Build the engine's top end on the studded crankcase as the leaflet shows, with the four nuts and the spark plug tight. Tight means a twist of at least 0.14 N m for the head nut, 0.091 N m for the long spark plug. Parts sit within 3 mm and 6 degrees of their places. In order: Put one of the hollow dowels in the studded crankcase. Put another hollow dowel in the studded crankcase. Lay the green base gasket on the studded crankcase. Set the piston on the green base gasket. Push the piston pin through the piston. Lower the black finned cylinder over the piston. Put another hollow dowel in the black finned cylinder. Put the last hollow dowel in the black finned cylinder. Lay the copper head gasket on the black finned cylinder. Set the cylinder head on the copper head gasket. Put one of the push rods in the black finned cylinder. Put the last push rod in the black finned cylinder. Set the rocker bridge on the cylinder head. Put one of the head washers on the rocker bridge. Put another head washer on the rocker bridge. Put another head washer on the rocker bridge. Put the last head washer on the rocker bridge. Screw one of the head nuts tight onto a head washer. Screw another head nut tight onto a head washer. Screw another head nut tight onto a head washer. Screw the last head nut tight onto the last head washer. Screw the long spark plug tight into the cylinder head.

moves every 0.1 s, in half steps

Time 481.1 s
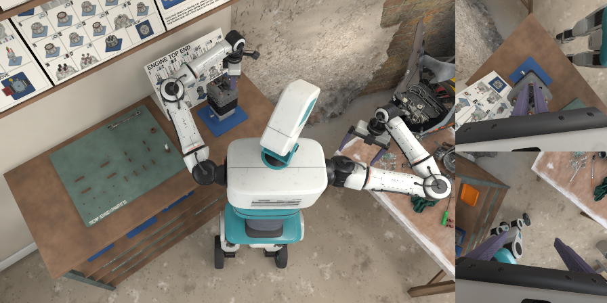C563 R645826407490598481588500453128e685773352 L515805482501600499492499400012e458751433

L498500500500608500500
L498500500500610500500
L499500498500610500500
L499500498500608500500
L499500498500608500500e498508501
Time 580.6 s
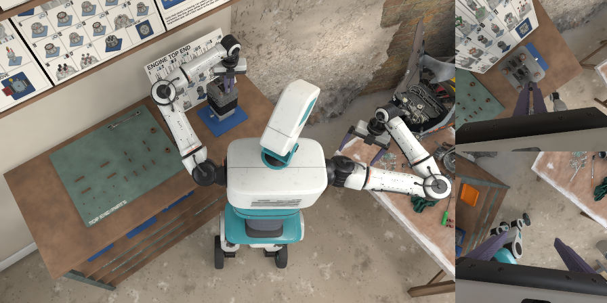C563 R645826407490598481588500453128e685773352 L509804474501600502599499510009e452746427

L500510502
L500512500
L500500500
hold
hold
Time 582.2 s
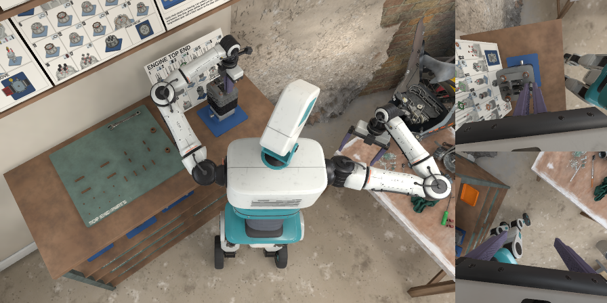C563 R645826407490598481588500453128e685773352 L509804475501600501550500414009e451752429

L502502500500604502500
L502502499500604502500
L502502499500602502500
L500500498500602502500
L500500498500604502500e500506502
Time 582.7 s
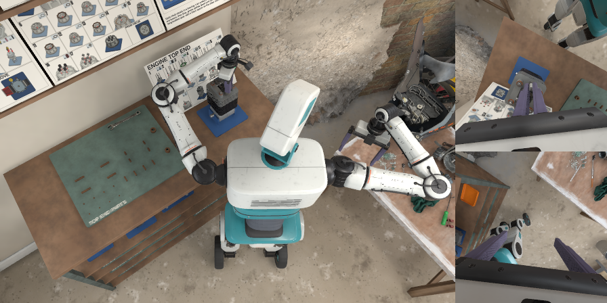C563 R645826407490598481588500453128e685773352 L510804475500600500457500410009e451756431

L500500498500604502500e499490496
L500500498500604502500
L500500498500604502500e500502500
L500500498500604502500
L500500498500602502500e499494496
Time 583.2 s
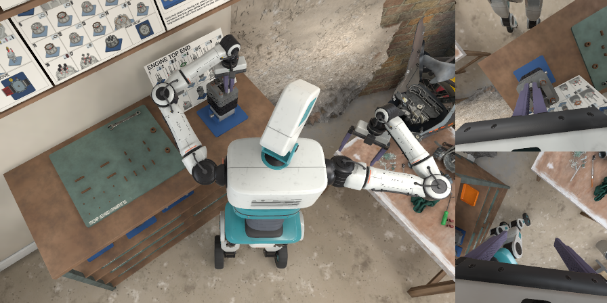C563 R645826407490598481588500453128e685773352 L510804475499600500401499485009e451756431

L500500498500602502500
L499500498500600502500e498500500
L499500498500578502500
L499500498500550500515
L499500498500524500505
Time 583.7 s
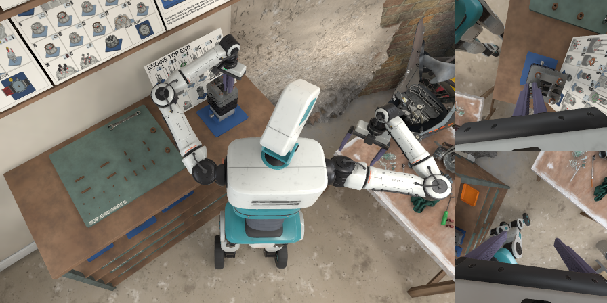C563 R645826407490598481588500453128e685772352 L510804474500600501415499552009e451756431

hold
hold
L499500498500500502500
hold
hold
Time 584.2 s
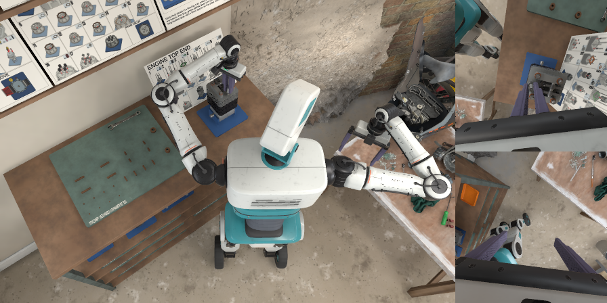C563 R645826407490598481588500453128e685772352 L510804474499600501415498553014e451756431

hold
hold
L500500502500484500500
L500500502500462498500
L502500500500434498500
L500500500500410500500
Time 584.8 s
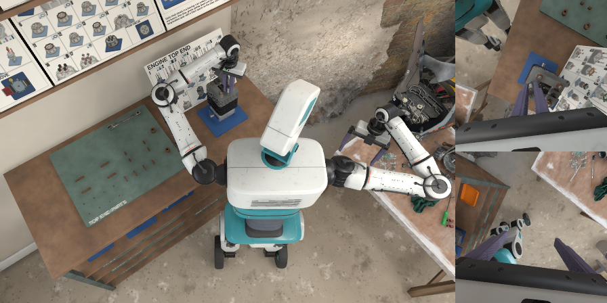C563 R645826407490598481588500453128e685772352 L510804474499600501404499527014e451755431

L502500500498398500500e501484494
L502500500499396498500
L500500498500396498500
L499500498500396500500
L498500500500396500500e502482492
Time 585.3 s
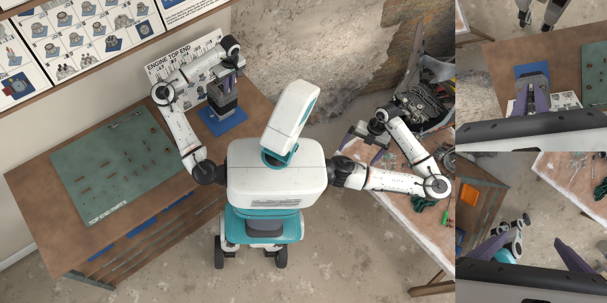C563 R645826407490598481588500453128e685772352 L510804474499600500423499436014e451752429

L501500502500396498500
L502500500500396498500
L500500500500396500500
L498500500500396500500e502480490
L500500500500396498500
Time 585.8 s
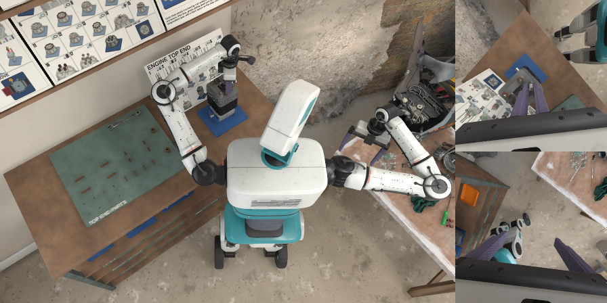C563 R645826407490598481588500453128e685772352 L510804475500600500510500401014e452747427

L500500500500396498500
L500500500500396498500
L500500500500396500500e507478489
L502500500500396500500
L502500500500396500500
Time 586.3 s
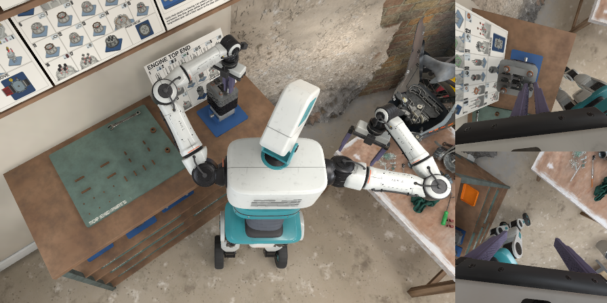C563 R645826407490598481588500453128e685773352 L509804475501600501589500454014e453742425

L500500500500396498500
L498500501500396498500e505478489
L498500500500396500500
L500500500500396500500
L500500498500396500500
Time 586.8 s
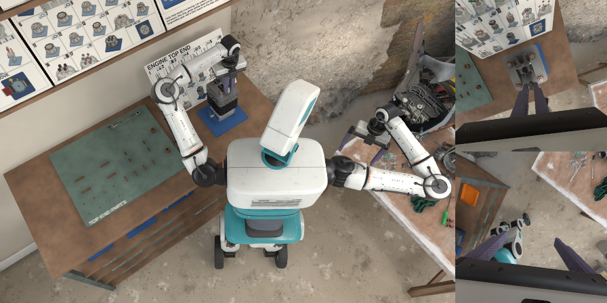C563 R645826407490598481588500453128e685772352 L509804474501600502588499548014e455737422

L500498500500396498500e512476486
L500498500500398498500
L500498498500398500500
L500500500498400500500
L500500500500422500500
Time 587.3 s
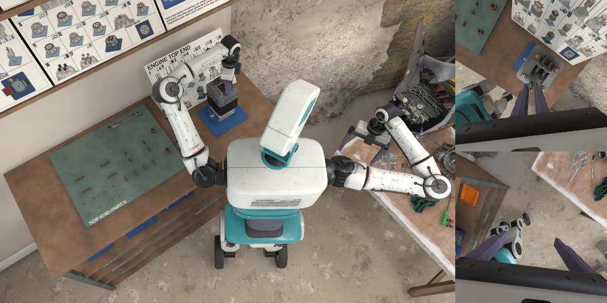C563 R645826407490598481588500453128e685773352 L510804474500600502510498599014e458731419

L500500502500450500500
L500500500500476500500
hold
hold
L500500500500500500486
hold
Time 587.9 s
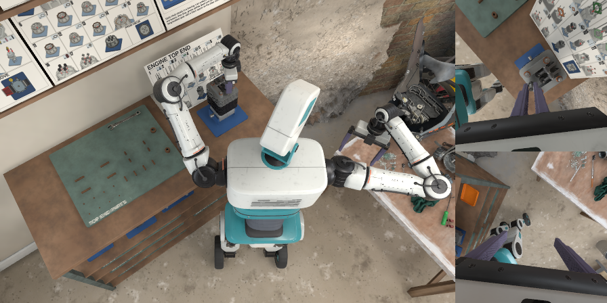C563 R645826407490598481588500453128e685773352 L510804474499600502487498599014e459730418

hold
hold
L500500500500504500500
L500500500500518500500
L500502500500536500500
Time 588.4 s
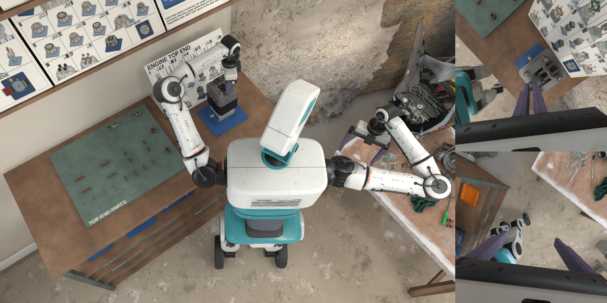C563 R645826407490598481588500453128e685773352 L510804474499600502492498600009e459730419

L500502500500564500500e492510506
L500502500500590500500
L500502500500602500500
L500502500500604500500
L500502500500604500500
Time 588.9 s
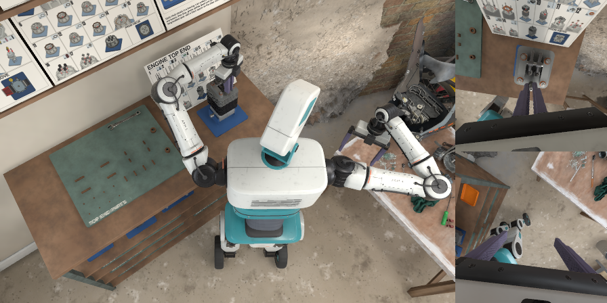C563 R645826407490598481588500453128e685772352 L509804474501600502567499575009e456735421

L500502500500604500500
L500500498500604500500e492516506
L500500498500604500500
L500500498502604500500
L502500500500604500500
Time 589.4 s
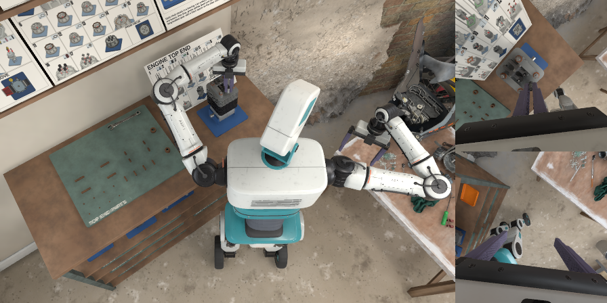C563 R645826407490598481588500453128e685773352 L509804475501600501599499486009e454741424

L500500500500604500500
L500500500500604500500e494516507
L500502500500604500500
L500502500500604500500
L500500500500604500500
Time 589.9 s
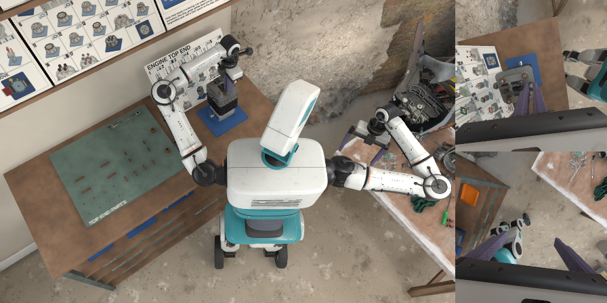C563 R645826407490598481588500453128e685773352 L510804475501600500543499410009e452746427

L500500500500604502500e499512506
L500500500501604502500
L500500500502604500500
L500500500500604500500
L500500500500604500500
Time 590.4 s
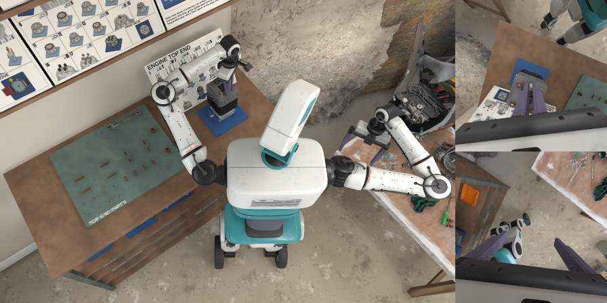C563 R645826407490598481588500453128e685773352 L510804475500600499449500414009e451751429

L500500500500604500500e499510504
L500500500500604502500
L500500500501604502500
L500500500500604500500
L500500500500604500500
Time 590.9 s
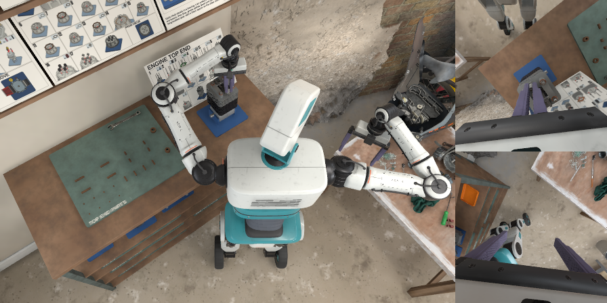C563 R645826407490598481588500453128e685773352 L510804474499600500400499494009e451755430

L500500500500600500500e498508501
L500500500500578500500
L500502500500550500514
L500502500500524500505
hold
